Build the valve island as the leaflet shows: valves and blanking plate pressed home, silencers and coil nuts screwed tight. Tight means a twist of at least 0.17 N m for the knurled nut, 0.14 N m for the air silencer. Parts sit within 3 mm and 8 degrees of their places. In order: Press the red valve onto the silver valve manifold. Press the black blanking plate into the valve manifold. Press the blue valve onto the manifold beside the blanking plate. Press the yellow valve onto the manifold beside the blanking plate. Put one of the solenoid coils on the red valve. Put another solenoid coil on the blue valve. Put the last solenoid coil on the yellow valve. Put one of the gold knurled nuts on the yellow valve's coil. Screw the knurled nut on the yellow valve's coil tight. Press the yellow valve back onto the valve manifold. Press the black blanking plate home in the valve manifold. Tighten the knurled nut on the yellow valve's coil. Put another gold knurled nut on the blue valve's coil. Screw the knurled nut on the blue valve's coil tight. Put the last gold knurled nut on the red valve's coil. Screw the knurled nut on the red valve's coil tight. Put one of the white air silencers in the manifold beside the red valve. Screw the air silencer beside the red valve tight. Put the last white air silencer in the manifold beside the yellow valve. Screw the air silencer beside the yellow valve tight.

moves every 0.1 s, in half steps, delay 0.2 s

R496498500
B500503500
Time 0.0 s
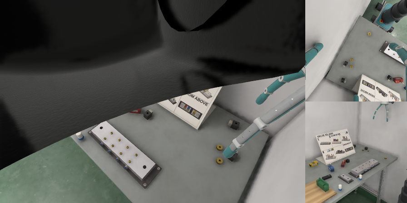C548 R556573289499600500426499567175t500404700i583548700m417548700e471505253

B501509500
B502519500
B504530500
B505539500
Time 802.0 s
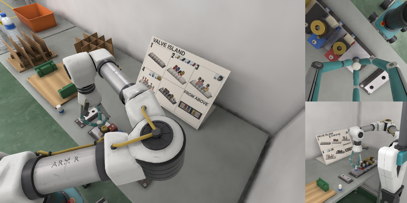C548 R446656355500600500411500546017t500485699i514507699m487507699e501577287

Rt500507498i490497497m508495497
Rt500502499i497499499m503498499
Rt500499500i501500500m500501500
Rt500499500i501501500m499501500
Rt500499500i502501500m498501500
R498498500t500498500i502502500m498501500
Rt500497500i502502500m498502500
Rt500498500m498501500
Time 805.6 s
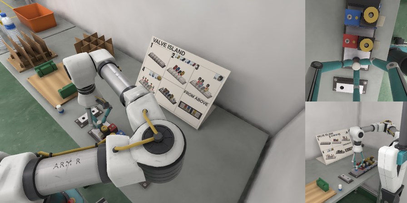C548 R446657355500600500403500475017t500485699i513507699m488508699e502580287

R496498500500614500500
R496498500500580500500
hold
Ri490496497m508493497
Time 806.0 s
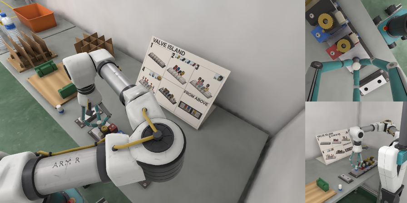C548 R446657355500600500409500541017t500485699i513507699m488508699e502579287

R496496500500502500500
hold
Rt500505499i492497498m506495498
Rt500502499i497499499m502498499
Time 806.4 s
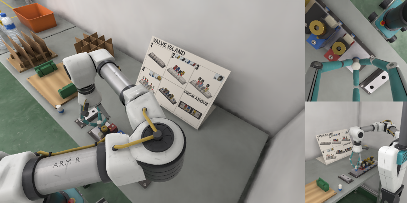C548 R446656355500600500411500545019t500483699i514507699m487508699e502579287

Rt500499500i501500500m500501500
Ri501501500m499501500
Rt500499500i502501500m498501500
Rt500498500i502501500m498501500
Rt500497500i502501500m498501500
Rt500498500i502501500m498501500
R498500498500494500500i501501500m498501500
R498498498500464500500i501501500m498501500
R498498500500428500500e501502494
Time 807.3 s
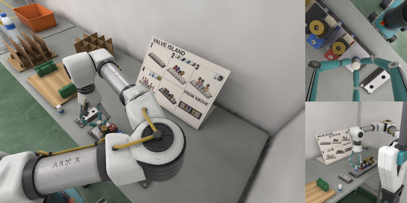C548 R445656355500600500410500545027t500480699i517509700m483510699e502579287

R498498500500404500500
R498498500500394498500
R498496498500392498500
R496498498500396500500e501504492
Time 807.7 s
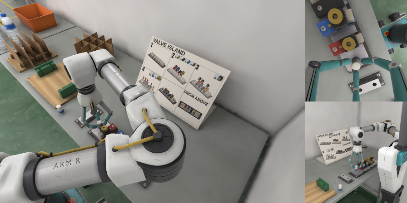C548 R446657355500600500400500496028t500480699i518510700m482511700e502579287

R498498500500416500500t500499500
R498498500500440500500
R498498500500468500500
R498498500500486500500
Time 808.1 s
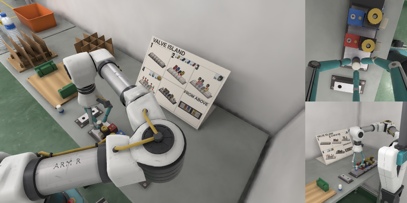C548 R446656355500600500417500445029t500479699i518510700m482511700e502580287

hold
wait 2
Rt500504500i495498500m504497500
hold
Rt500504500i495497500m504497500
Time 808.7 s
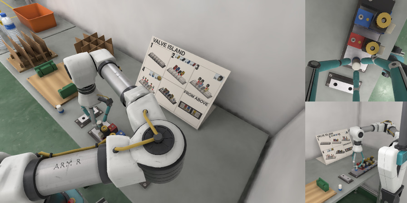C548 R446656355499600500420499440029t500479699i518510700m482510700e502580287

Rt500504500i500499500m505498500
Rt500504501m501500500
Rt500501500i498499499m502499499
Rt500503498i491495497m507496497
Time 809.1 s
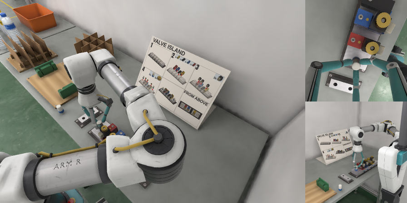C548 R446656355499600500420499440018t500485699i513508700m486508699e502580287

Rt500507496i486492495m513492495
Rt500508497
Rt500506498i489495496m510494496
R498498500500522498500
R496498500500562498500
R496496500500598500500
R496496500500616500500e499494492
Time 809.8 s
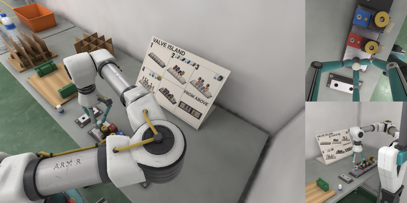C548 R446656355500600500413500451017t500485698i513507699m487508699e502580287

R498496500500620500500
R498496500500620500500
R498498500500598500500
R498496500500560500500
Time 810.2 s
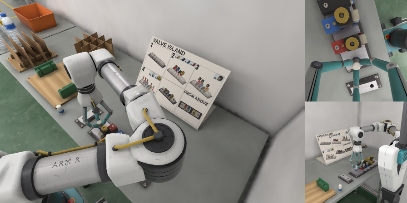C548 R446656355500600500402500521017t500485699i513507699m487508699e501579287

hold
hold
hold
hold
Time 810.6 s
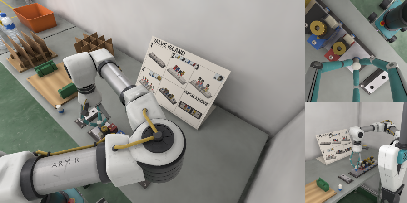C548 R446656355500600500411500545017t500485698i513507699m487508699e501579287

hold
hold
Ri488496496m509493496
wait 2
Rt500503499i494498498m505496498
Rt500499500i500499500m501500500
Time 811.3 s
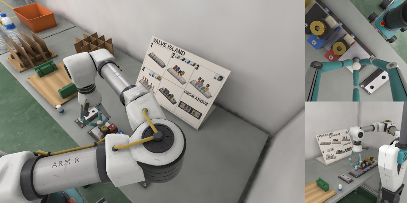C548 R446656355500600500411500545019t500484699i514508700m487508699e501579287

Ri501500500m499501500
Rt500498500i501501500m499501500
R498496500t500498500i501501500m498501500
Rt500497500i502501500m498501500
Rt500499500
Ri502501500m498501500
R496498500500480500500t500499501
R496498498500444500500i501501500
R496498498500414500500m499500500
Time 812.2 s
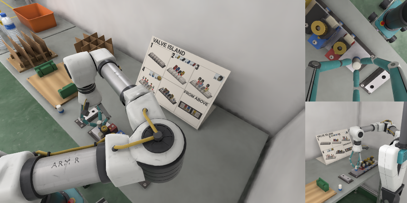C548 R446656355500600500411500545026t500481699i517509700m483510700e501579287

R496500498500398500500t500499500
R498500500500394498500e501502494
R498498500500392498500
R498496500500404500500
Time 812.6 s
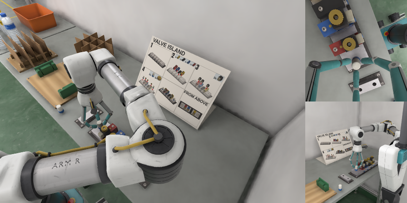C548 R446656355499600500400499496029t500479700i518510700m482510700e502580287

R496498500500428500500
R498498500500454500500
hold
hold
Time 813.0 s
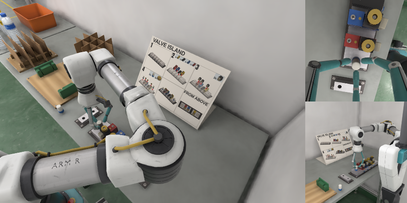C548 R446656355500600500417499445029t500479700i518510700m482510700e501581287

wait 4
R496500500
hold
hold
hold
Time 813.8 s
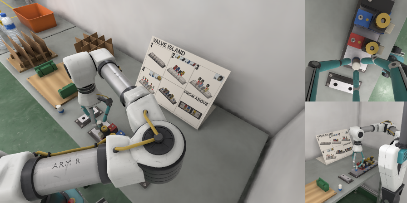C548 R446656355500600500420500440029t500479700i518510700m482510700e501581287

Rt500503500i496498500m503498500
Rt500505500i495497500m505497500
Rt500505500i495497500
Rt500505500i495497500m505497500
Rt500501500i499499499m501500500
